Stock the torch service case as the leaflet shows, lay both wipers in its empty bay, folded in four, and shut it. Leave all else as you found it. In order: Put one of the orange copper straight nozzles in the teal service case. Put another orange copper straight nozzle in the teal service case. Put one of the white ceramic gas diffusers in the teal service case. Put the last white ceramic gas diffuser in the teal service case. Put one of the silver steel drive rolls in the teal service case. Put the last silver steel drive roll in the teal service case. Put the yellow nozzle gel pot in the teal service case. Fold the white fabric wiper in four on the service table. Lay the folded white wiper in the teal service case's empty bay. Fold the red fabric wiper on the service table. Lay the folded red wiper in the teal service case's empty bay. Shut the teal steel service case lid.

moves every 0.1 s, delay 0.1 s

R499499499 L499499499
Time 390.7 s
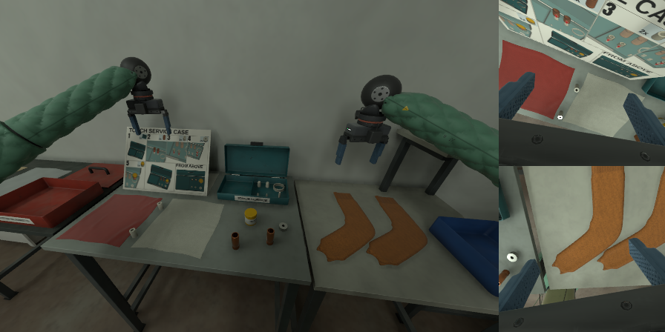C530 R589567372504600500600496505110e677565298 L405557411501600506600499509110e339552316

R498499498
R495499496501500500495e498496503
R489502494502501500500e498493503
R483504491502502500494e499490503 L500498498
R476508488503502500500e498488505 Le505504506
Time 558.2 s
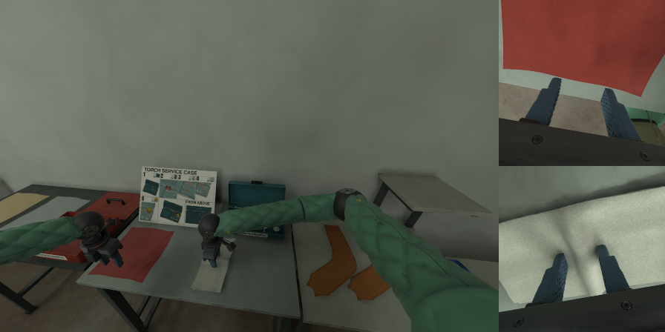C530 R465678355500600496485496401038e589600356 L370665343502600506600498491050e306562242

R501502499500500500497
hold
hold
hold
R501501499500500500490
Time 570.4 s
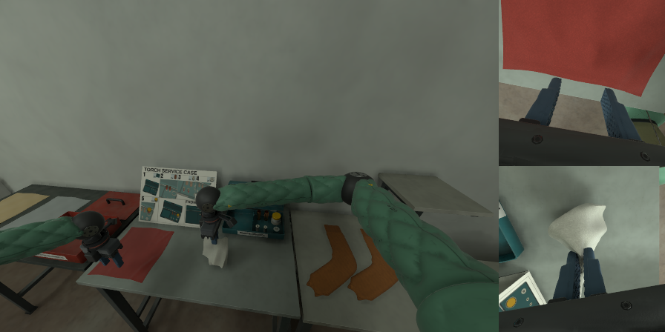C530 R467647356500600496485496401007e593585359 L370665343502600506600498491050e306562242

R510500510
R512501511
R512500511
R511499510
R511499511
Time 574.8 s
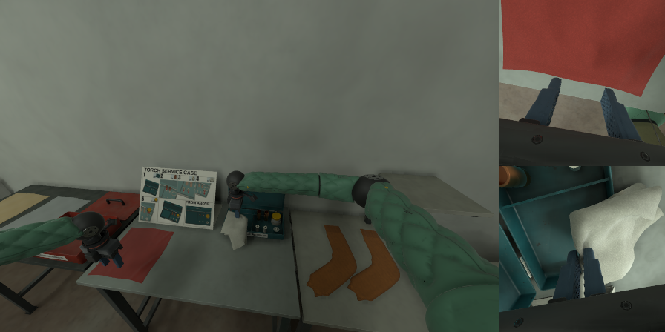C530 R487659401500600496487496401007e603585355 L370666342502600506600498491050e306562242

R501486493499499500500
R501483491
R501481489
R501481489
R501481488
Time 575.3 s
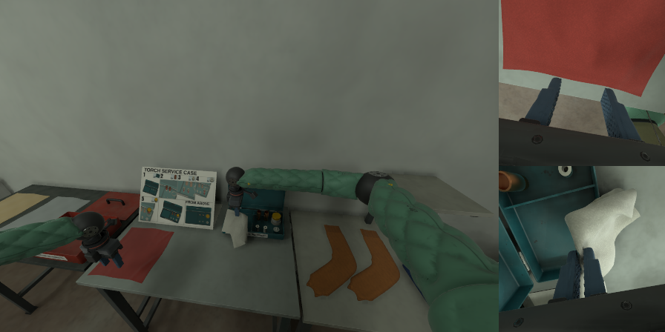C530 R487651397500600496487496401007e605582355 L370666342502600506600498491050e306562242

R501481488
R501480487500499501500e500491502
R503484486500495500500 Le501499509
R504489484500489500500
R505492481500485500500
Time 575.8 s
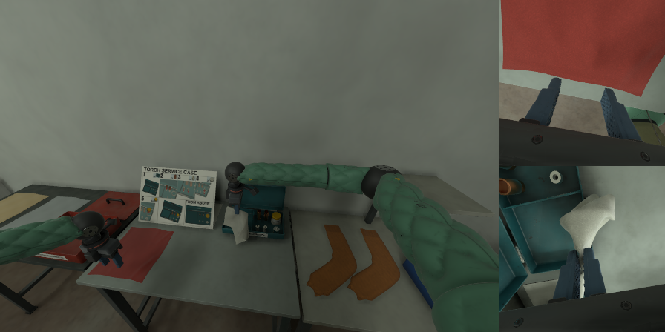C530 R487642390500600496493496400007e608577355 L370665342502600506600498491050e306562242

R507495480499483500500
R507494480499482500500
R507495480500482500500
R507495480500482500500
R507494480500482500500
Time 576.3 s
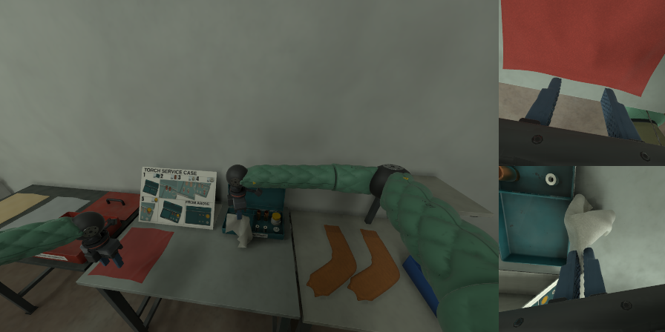C530 R490640381501600496524496403007e612575354 L369666343502600506600498491050e306562242

R506494480500482500500
R505495480500482500500
R504496482499482500500
R503497483499482500500
R501498484500482500500
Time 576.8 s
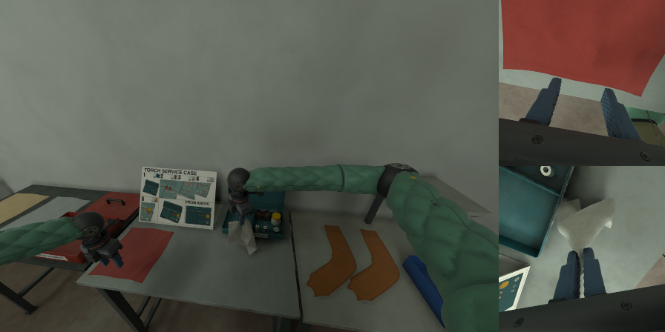C530 R492638371503600496555495416006e616573353 L369666343502600506600498491050e306562242

R500499487500482500500
R499501488500481500500
R498502488500482500490
R498502488500482500500
R499501488500482500500
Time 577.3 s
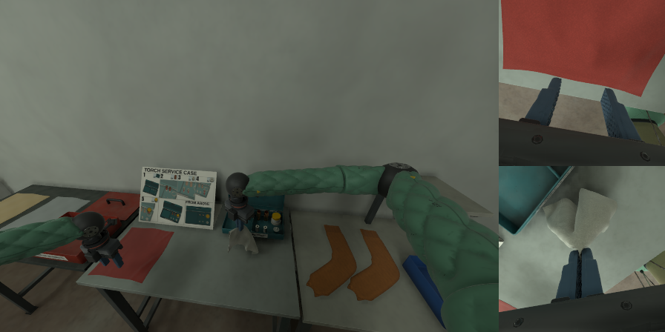C530 R491639365504600497579495439003e616573353 L369666343502600506600498491050e306562242

R499500488500481500500
R499500487500481500500
R498500488500482500500
R497501490500483500500
R498500493500489500500
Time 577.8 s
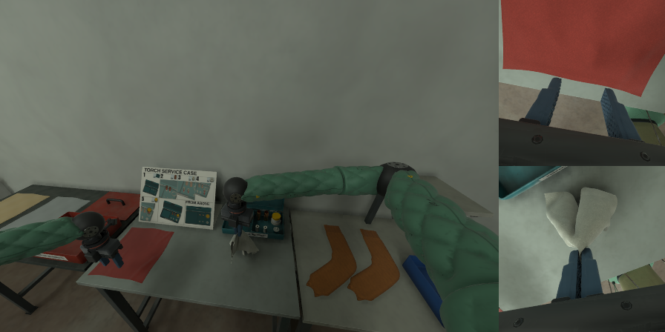C530 R489640359505600499595495469002e615572353 L369666343502600506600498491050e306562242

hold
R501499499500499501500
hold
hold
R501498499
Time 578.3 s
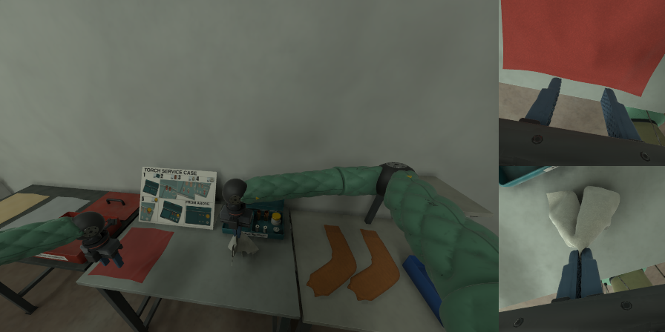C530 R489641358504600499597496476002e614573354 L369666343502600506600498491050e306562242

R500499498
R496501496500496499500e489498505
R492504495500493498500
R488506496499494497500
R485508496499497497500 L501498500
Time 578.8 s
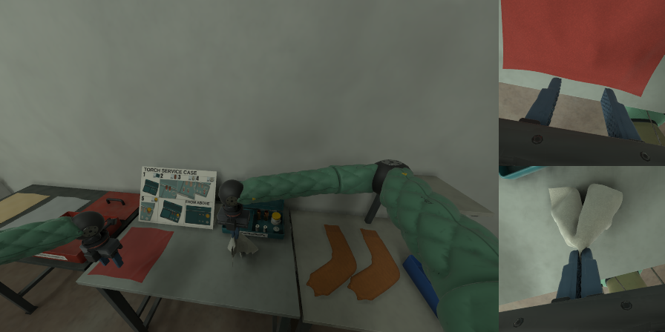C530 R486641357506600499598494482002e611571355 L369665343502600506600498491050e306562242

R484509496500498497500
R484510496500498497500
R484509496500498497500
R485509496500498497500
R484510496500498497500
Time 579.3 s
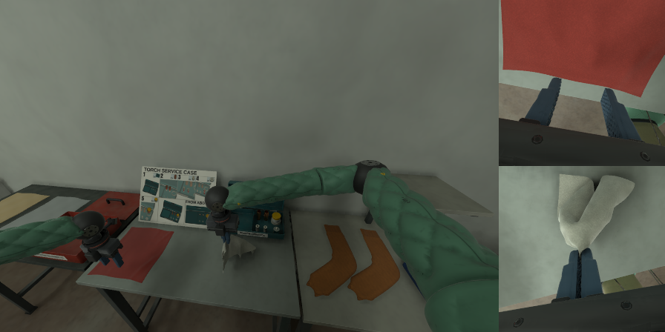C530 R477647356512599498598488486002e599574359 L370665343502600506600498491050e306562242

R485512498499498497500
R486512501499499496500
R487512501500500495500
R486512501500500495500
R485511501500500496500
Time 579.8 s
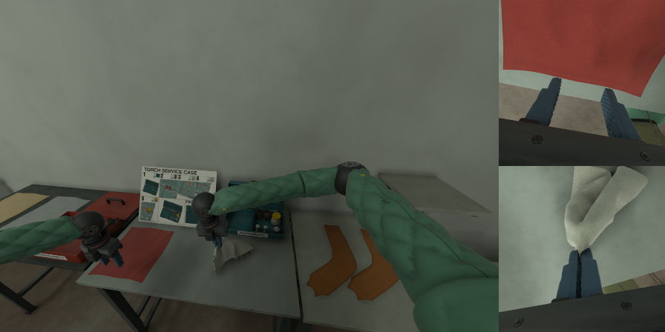C530 R470653356519598497597481488002e586576362 L370665343502600506600498491050e306562242

R486510501499500496500
R487510501500500495500
R487511501500500495500
R486511501500500496500
R486511502499500496500
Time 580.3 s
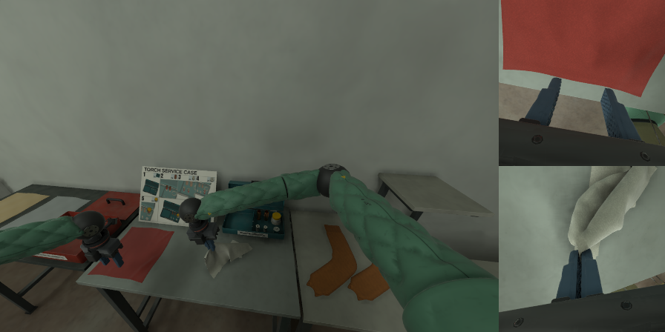C530 R462660357528596496595472488002e573579363 L370665343502600506600498491050e306562242

R486512502499500495500
R487512502500500495500
R487512501500500495500
R485511500500500496500
R485510499500499496500
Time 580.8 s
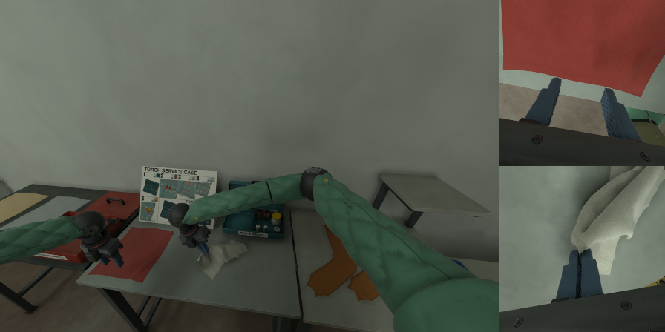C530 R454668358537593495592463488002e560582363 L370665343502600506600498491050e306562242

R485510499500499496500
R485510500500500496500
R487508500500500497500
R489506500500500497500
R491504500500500498500
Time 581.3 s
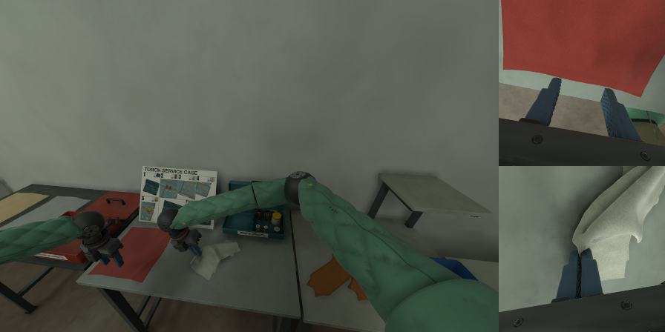C530 R446673359543590494589456489002e547586361 L370665343502600506600498491050e307562243

R493502501500500498500
R496500501
R499500500
R501499500500500500500
hold
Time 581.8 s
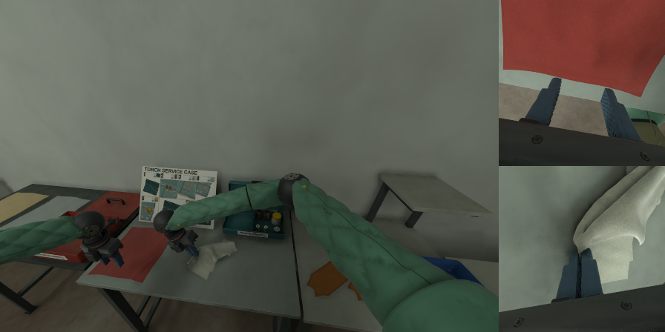C530 R443675360546589494588454489002e542587361 L370665343502600506600498491050e307562243

R501498499
hold
R501499499500500500514
R501499499500500500510
hold
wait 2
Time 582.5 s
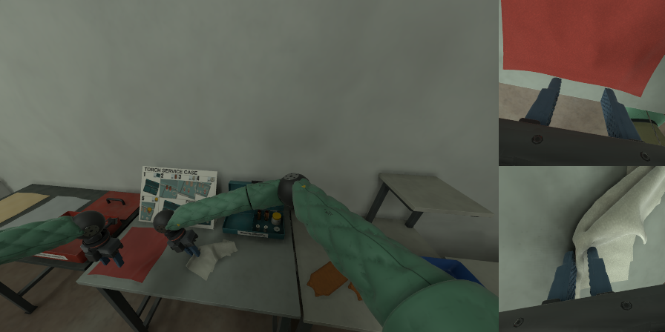C530 R443675360546589494588454489016e541587361 L370665343502600506600498491050e307562243

hold
R500498499
R499496500
R498494500500500500505
R496491500
R493488500500500500509
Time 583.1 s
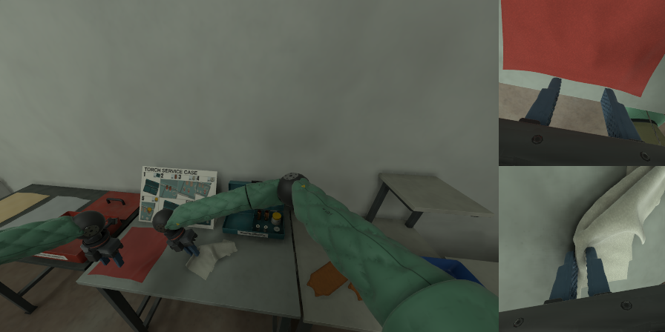C530 R442674360546589494588454489012e541586361 L370665343502600506600498491050e307562243

R491484501
R492481501500500501500
R500481500501501504500
R509482499501502507504
R516484498502503509500
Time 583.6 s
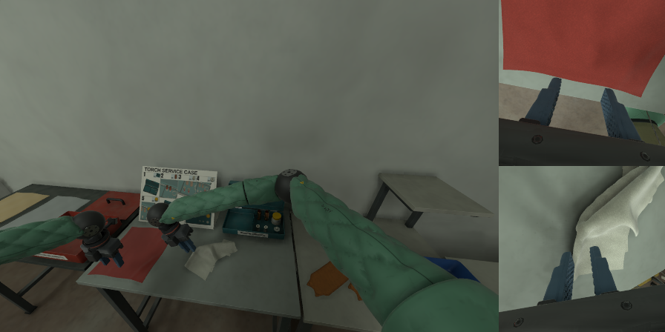C530 R439667360544590494589456489021e540583361 L371665343502600506600498491050e307562243

R518485497502504509500
R520486496501504509500
R519487496501503510500
R520491499501503508500
R522495502501503506504
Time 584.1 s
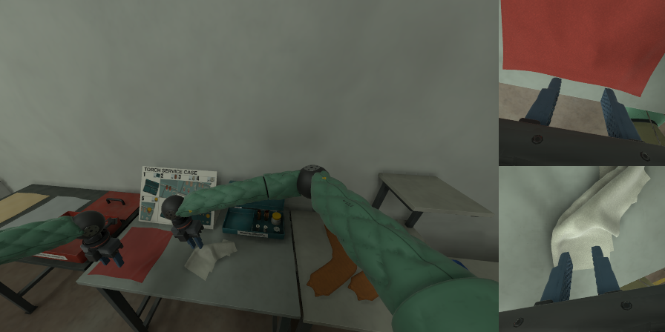C530 R447659359528596495594472482025e559580363 L370665343502600506600498491050e306562242

R523498505501503505500
R523501506501503504500
R524502506501503504497
R524503505501503504500
R523503505501502504500
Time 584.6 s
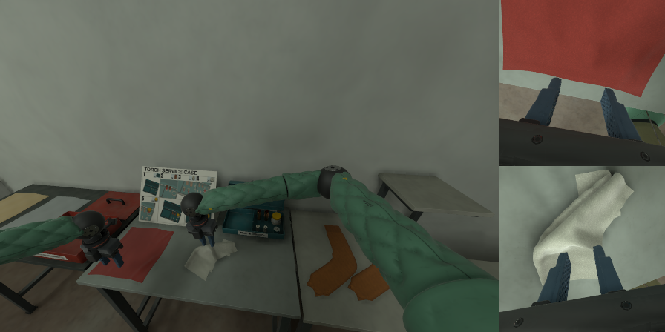C530 R459659362518598495595481476029e576581363 L370665343502600506600498491050e306562242

R523504507501502504500
R522503508501503504500
R523501507501503504500
R524500506502503504500
R526500506502503504500
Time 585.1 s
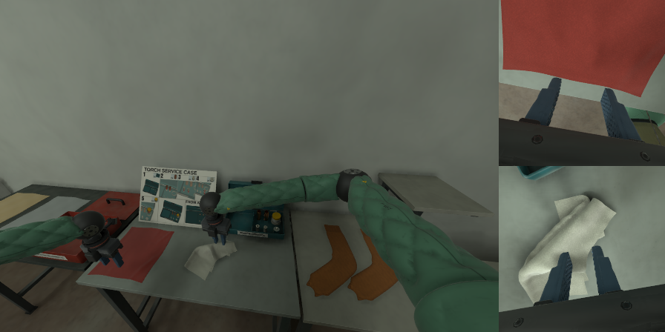C530 R469661366512599496595488472026e591582360 L370665343502600506600498491050e306562242

R524502506501503504500
R521504505501502504500
R513511503
R507517500500501501500
R502517499
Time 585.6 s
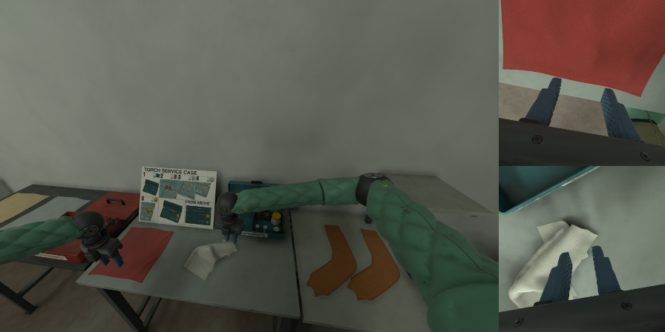C530 R481664369504600499594496467026e604584356 L369665343502600506600498491050e306562243

R500513499
R500508499
R502505499
hold
hold
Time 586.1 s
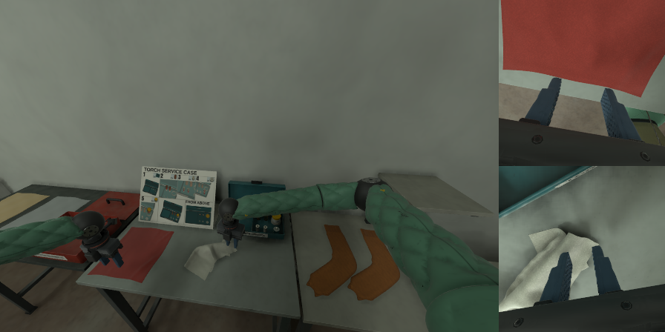C530 R481671369504600498594496467026e604588355 L370665343502600506600498491050e306562242

hold
R501500499
R501501499
R502502499
R502503498
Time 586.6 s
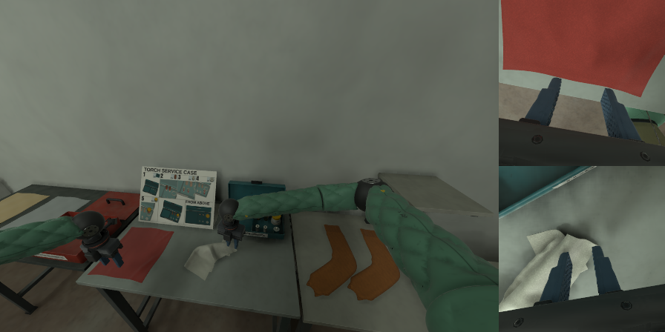C530 R482672369504600498594496467026e604588355 L370665343502600506600498491050e306562242

R503506498
R502507498501500500500
R502506498
R501505498
R502503499
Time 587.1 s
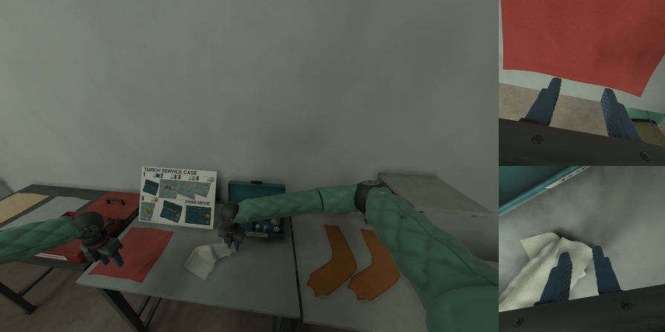C530 R482675369504600499594496467026e604590354 L370665343502600506600498491050e306562242

R502501499
hold
R501499499
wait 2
R501500499
hold
R501500499500500500492
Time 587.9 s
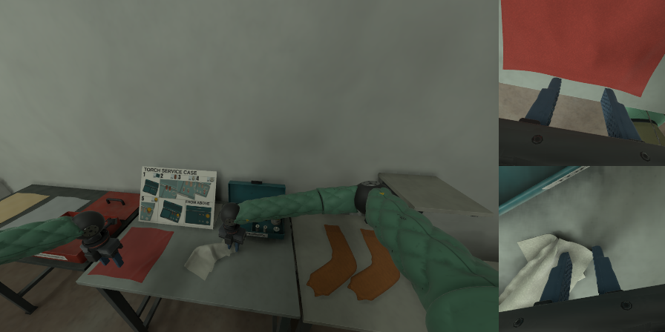C530 R482676369504600499594496467026e604591354 L370665343502600506600498491050e306562242

R501500499
R501501499
R501501499
R501501499
R501501499
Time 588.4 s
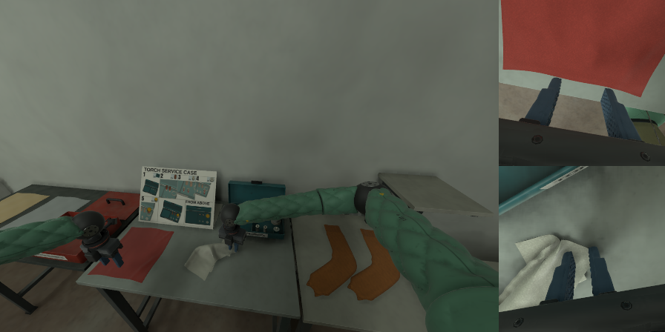C530 R482677369504600499594496467018e604591354 L370665343502600506600498491050e306562242

hold
R501501499
hold
hold
hold
hold
R501501499500500500491
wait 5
R501501499500500500495
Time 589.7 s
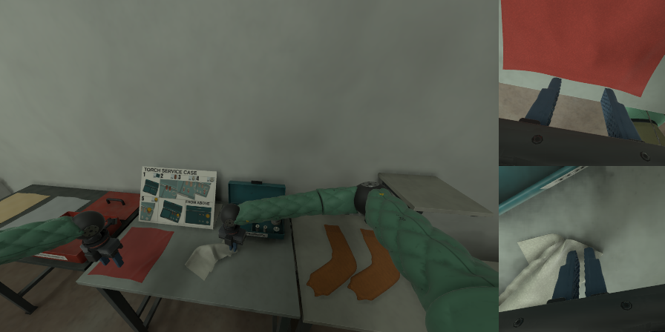C530 R482677369504600499594496467008e604591354 L370665343502600506600498491050e306562243

hold
hold
R502501499
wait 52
R501499499
R501500498
R501499498
R501497498500500500506
R501496499
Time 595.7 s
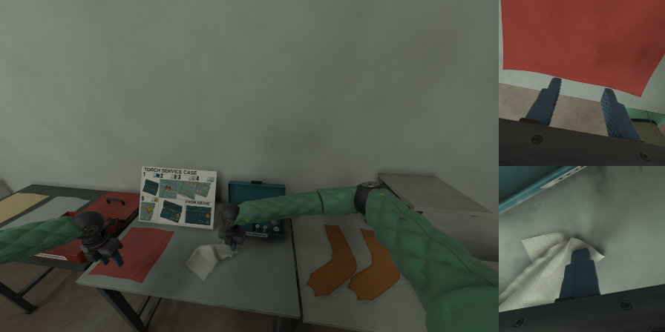C530 R482677369504600499594496467000e604591354 L370665343502600506600498491050e306562243

R500495500500500500509
R500496499501502501500
R500497499501503502509
R500499499501504502500
R500499499501504502508
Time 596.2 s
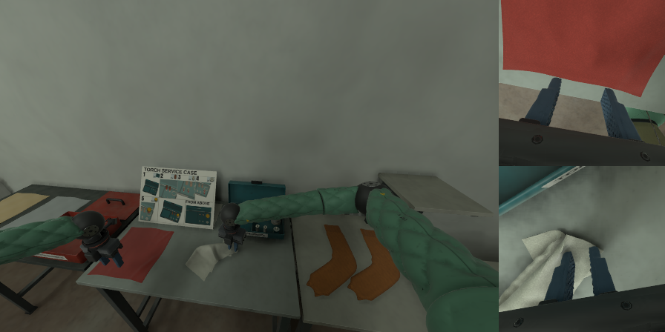C530 R482676368502600500593498464020e605591354 L370665343502600506600498491050e306562242

R500499499501504502500
R500499499500503502500
R500500499500502501500
R501501499
R501501499
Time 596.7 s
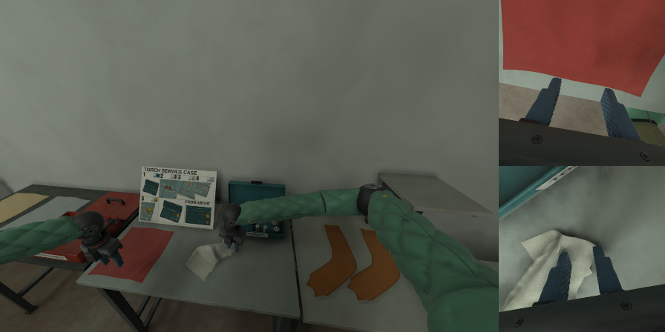C530 R482676368500600500591500459028e606593353 L370665343502600506600498491050e306562242

hold
hold
hold
R501500499
R501501499
R501502499500500500490
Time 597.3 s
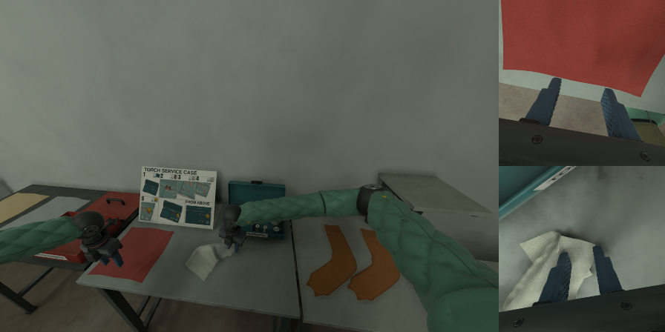C530 R482677368500600500591500459028e606593353 L370665343502600506600498491050e306562242

R501502499
R501503499
hold
R502503499500500500491
hold
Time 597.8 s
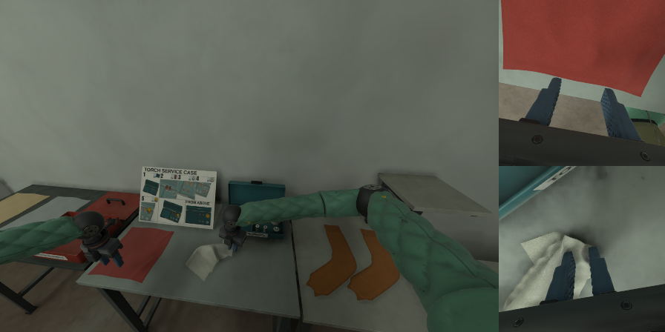C530 R481678369500600501591501459011e606593353 L370665343502600506600498491050e306562243

hold
R502502499
R502502499500500500495
R502503499500500500495
R502503498
R502502498
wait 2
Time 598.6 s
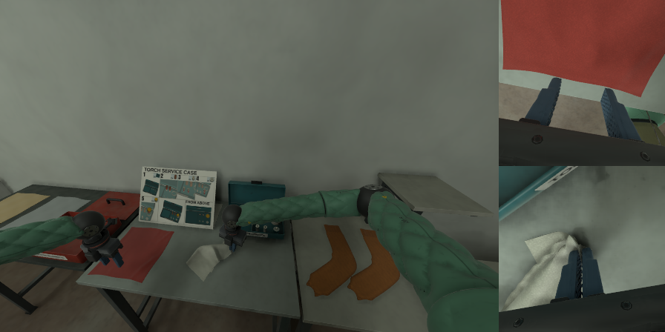C530 R482677369499600501591501459004e607593353 L370665343502600506600498491050e306562243

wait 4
R502503499
hold
hold
hold
R502502498
hold
hold
R501503499
hold
R502502498
hold
hold
hold
R502503499
hold
hold
hold
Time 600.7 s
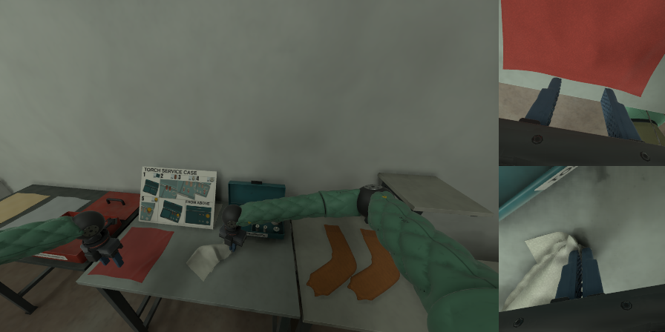C530 R482677369499600501591501459004e607593353 L370665343502600506600498491050e306562243

R501502499
hold
hold
R502503498
hold
R502502499
hold
hold
hold
hold
R501503499
hold
hold
R502502498
hold
hold
R501503499
hold
R502502499
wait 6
R501503499
hold
hold
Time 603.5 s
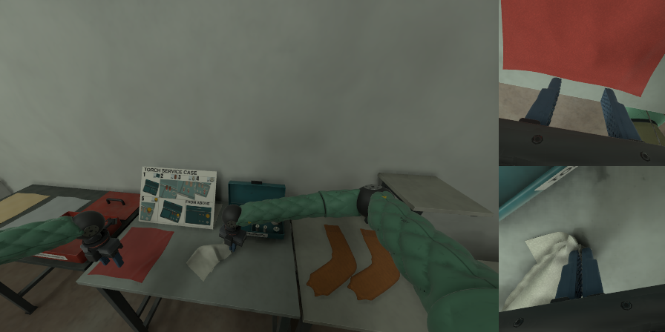C530 R482677369499600501591501459004e606593353 L370665343502600506600498491050e306562243

hold
L503499499500501500500
L505499499500502500503
R502502498 L509498499500503500500
L513497500500504500497
R501500499 L518497500500506500500
R501498499 L523498499500508500492
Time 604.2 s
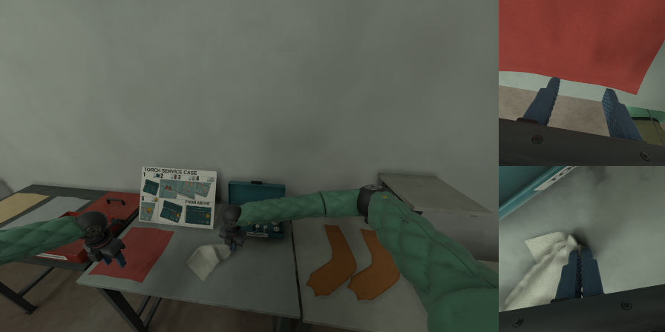C530 R482677369499600501591501459004e607593353 L373665343503600506599498487053e306562245

R501496499 L526498499500508500500
R501494499 L527497499501509500500
R501493499 L528497499501509500500
R501492499 L527498498500509500496
R501492500500499500500 L526498499500509500500e506498527
